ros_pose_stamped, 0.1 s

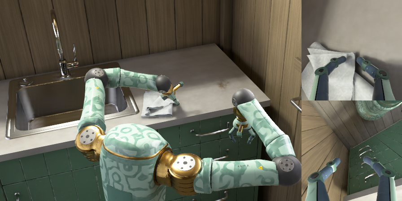R 323 -234 994, 10 3 -99, -26 96 0, 36, tips 0 -24 97, 0 23 97. L 551 133 929, 63 3 -78, -47 -78 -41, 16, tips 0 13 96, 0 -14 96. Camera -764 -604 1856, 71 47 -52, 51 -86 -7
right_pose: {position: {x: 0.3228, y: -0.2342, z: 0.9936}, orientation: {x: -0.132, y: 0.990, z: 0.007, w: 0.051}}
right_gripper: {position: 0.0359}
right_thumb: {thumb_x: 0.0000, thumb_y: -0.0237, thumb_z: 0.0967}
right_index: {index_x: 0.0000, index_y: 0.0231, index_z: 0.0966}
left_pose: {position: {x: 0.5514, y: 0.1330, z: 0.9294}, orientation: {x: -0.891, y: 0.308, z: -0.310, w: 0.122}}
left_gripper: {position: 0.0161}
left_thumb: {thumb_x: 0.0000, thumb_y: 0.0133, thumb_z: 0.0964}
left_index: {index_x: 0.0000, index_y: -0.0137, index_z: 0.0964}

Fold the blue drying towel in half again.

right_pose: {position: {x: 0.3227, y: -0.2344, z: 0.9934}, orientation: {x: -0.132, y: 0.990, z: 0.007, w: 0.051}}
right_gripper: {position: 0.0362}
right_thumb: {thumb_x: 0.0000, thumb_y: -0.0232, thumb_z: 0.0961}
right_index: {index_x: 0.0000, index_y: 0.0234, index_z: 0.0961}
left_pose: {position: {x: 0.5530, y: 0.1356, z: 0.9247}, orientation: {x: -0.891, y: 0.308, z: -0.310, w: 0.122}}
left_gripper: {position: 0.0163}
left_thumb: {thumb_x: 0.0000, thumb_y: 0.0137, thumb_z: 0.0965}
left_index: {index_x: 0.0000, index_y: -0.0147, index_z: 0.0965}
